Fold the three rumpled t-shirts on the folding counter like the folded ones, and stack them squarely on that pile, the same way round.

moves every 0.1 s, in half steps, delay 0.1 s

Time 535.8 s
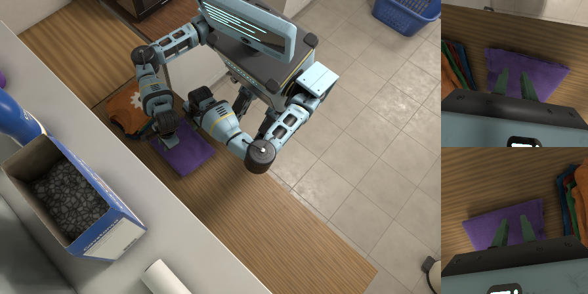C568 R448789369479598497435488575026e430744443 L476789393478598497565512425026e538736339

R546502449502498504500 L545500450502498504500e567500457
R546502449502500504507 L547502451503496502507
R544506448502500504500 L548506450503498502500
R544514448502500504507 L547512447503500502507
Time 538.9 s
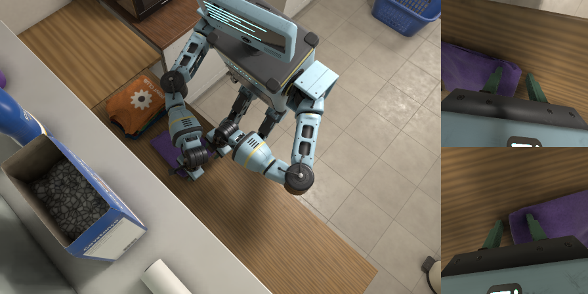C568 R468805346473596502435480574050e460750418 L496805371473596501565520427050e572748323

R497506501 L500504500
R498506499500500500493 L498504499500500500493
R497504501 L497504501
R499502502500500500493 L498502503500500500493
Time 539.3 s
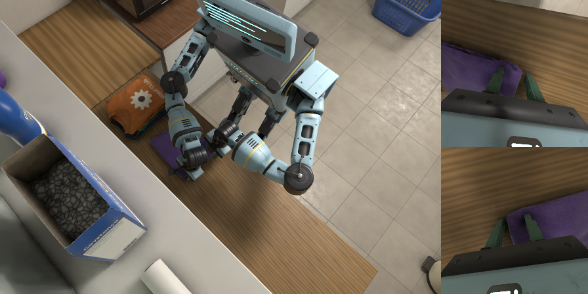C568 R468806346473596502435480574043e460751418 L496806371473596501565520427043e572748323

R498500503 L498502503
R498502503500500500490 L498502503500500500492
R495502504500500500490 L498500503
R496504502500500500493 L496500502500500500490
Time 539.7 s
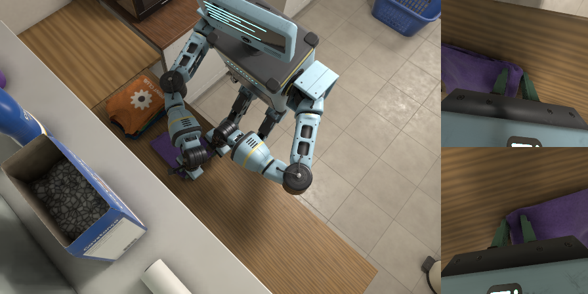C568 R468806347473596502435480574026e459751419 L495806371473596501565520427028e571749323

R496504502 L495502504500500500490
R496504502500500500491 L495506504500500500494
R495504504 L496506502
R495506504500500500493 L496504502501500498493
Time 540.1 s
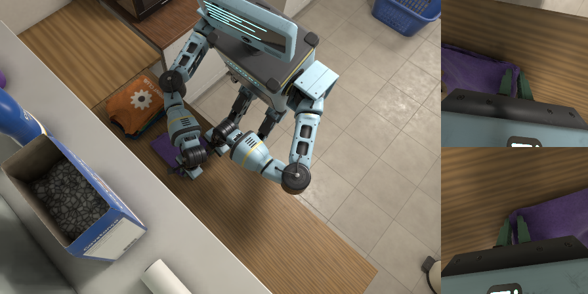C568 R467806347473596502435480574013e458751419 L494807372473596501565520427013e570749323

R495506504500500500493 L496502502501500498493
R498508503 L496504502
R498506503 L496504502500500500500
R498506503 L498504503
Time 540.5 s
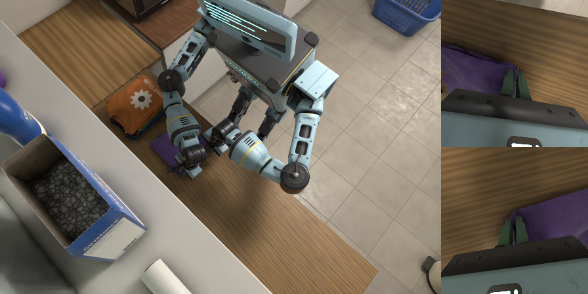C568 R466806348472596501435480574008e457751420 L494807373473596502566520427007e569749324

L498504503
R498506503
hold
hold
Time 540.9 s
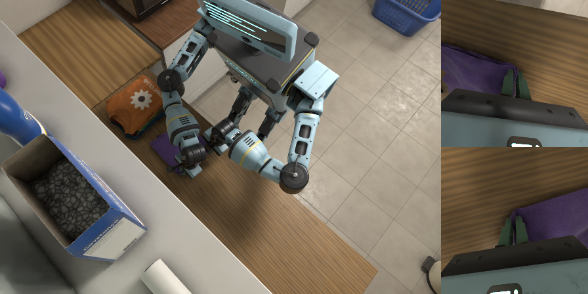C568 R466806348472596501435480574008e456751420 L493807373473596501566520427007e568749324

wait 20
R495492504499500497500 L496488502498500499500
R493476507 L493470507
R488454511498500496500 L490448513498500496500
R486438515496500495500 L487434513496502495500
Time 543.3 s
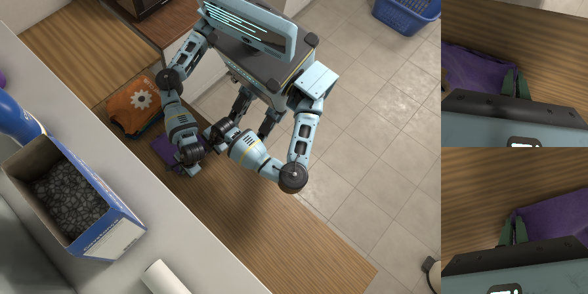C568 R465803349474596501435481574007e454750421 L493804374473596501566519427007e567748324

R483432520494500494500 L485430517494502494500
R481434523494500494500 L485432521494500494500
R478436524497500493500 L480432525494500494500
R478434524497500493500 L477434526495500497500
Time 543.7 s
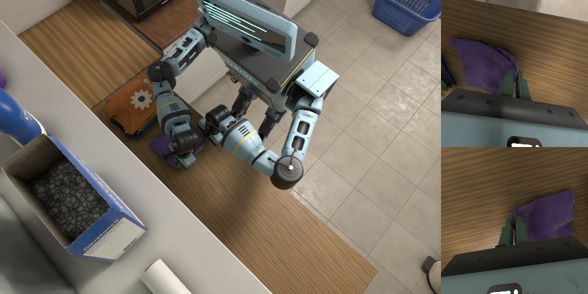C568 R462790353477597497434487574007e447744426 L490789377477597497566513426007e559739326

R476434527496500495500e468464529 L476434527495500497500e457450527
R475434529496500495500e467450534 L475434529496500495500
R475438529497500493500 L475436529494500494500
R475438529497500493500e474454534 L475436529493500496500
